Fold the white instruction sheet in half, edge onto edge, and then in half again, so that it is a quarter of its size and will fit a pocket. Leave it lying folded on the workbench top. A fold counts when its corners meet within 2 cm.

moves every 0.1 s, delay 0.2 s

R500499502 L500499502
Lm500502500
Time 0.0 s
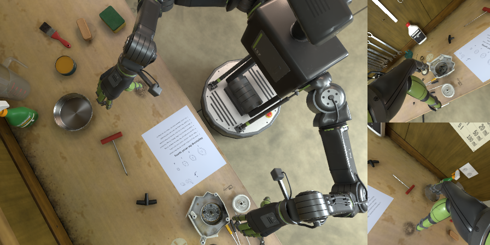C583 R456703299500600500415500447096t515488623i521606624m504606625r487607622l472604602e485693379 L555715212500600501585500552096t515512623i521394624m504394625r487393622l472396602e633716221

Li498500500m500519499r500511501l500502501
L501498501i496500500m500544485r500542494l502524507
R501499501 Li495500500m502554462r502563467l506554496
Lm502540457r503549448l507560468
Li498500500m502516470r502522458l505537455
Lr501503481l501510466
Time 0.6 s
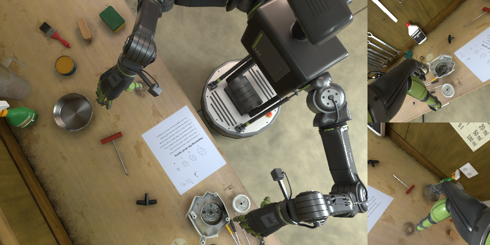C583 R457703299500600500415500447096t515488623i521606624m504606625r487607622l472604602e485693379 L555715212500600501585499552073t515512623i516396624m506453590r489457589l477452596e633716221

Lm500501494l500500486
Lm500500496r500500498l500498495
Rm500498500 Lm500500497r500499496l501499497
Ri498500500m500481499r500489501l500498501
Ri496500500m500456485r500458494l502476507 Lr500500498l500500499
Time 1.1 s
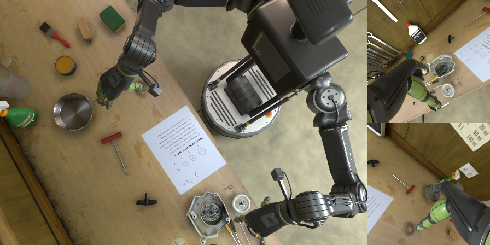C583 R457703299500600500415500447096t515488623i521606624m504606625r487607622l472604602e485693379 L555715212500600501585499552072t515512623i515394624m506456575r490460570l479461561e633716221

Ri495500500m502446462r502437467l506446496 L500499502r500500499
Rm502460457r503451448l507440468
Ri498500500m502484470l505463455
Rl501490466
Rm500499494l500500486
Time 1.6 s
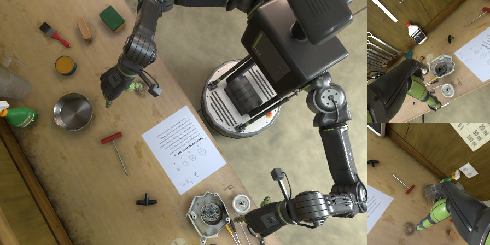C583 R457703299500600500415500447071t515488623i516604624m506544581r490540574l479538576e485693379 L555715212500600501585499552072t515512623i515394624m506456575r490460566l479461560e633716221

Rm500500496r500500498l500502495
Rm500500497r500501496l500501497e499505496
Re499510494
Re499514490
Re499516488
